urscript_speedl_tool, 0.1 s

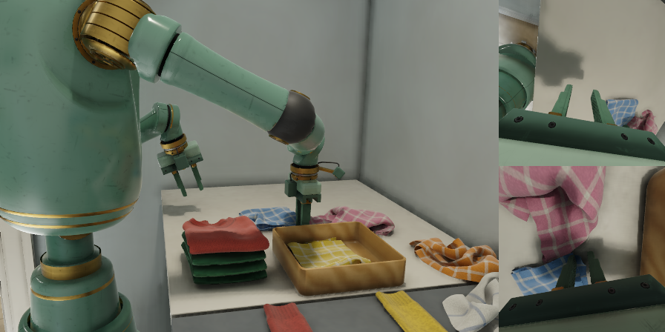R 135 406 1062, 0 100 1, 23 1 -97, 23. L -155 352 1184, 29 94 17, 93 -32 20, 36. Base. Camera 1222, 0 24 97, 100 -1 0

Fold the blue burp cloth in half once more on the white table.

speedl(in_tool([0.005, -0.002, -0.016, 0.00, 0.00, 0.00]), a=5) # right
rq_move(203) # right
speedl(in_tool([0.000, 0.000, 0.000, 0.00, 0.00, 0.00]), a=5) # left
rq_move(171) # left
set_base([0.000, 0.000, 0.00])
